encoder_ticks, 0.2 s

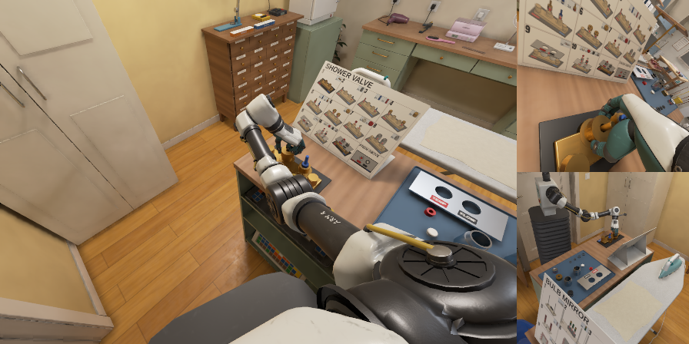R joints 46 5 51 -32 -108 104, 539 -383 71, 1 0 -100, -42 -91 -1, 43, tips 15 18 124, 23 76 125, 7 76 125, -10 43 56, -22 42 51. Torso joints 405. Base. Head -25 50. Camera 67 -36 643, 57 -27 -77, -42 -91 0
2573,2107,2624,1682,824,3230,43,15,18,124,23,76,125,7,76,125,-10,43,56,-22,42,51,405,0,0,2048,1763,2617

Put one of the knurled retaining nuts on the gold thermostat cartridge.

2677,2113,2434,1738,789,3443,28,18,50,114,21,59,121,7,61,120,-11,42,56,-21,42,51,405,0,0,2048,1764,2617
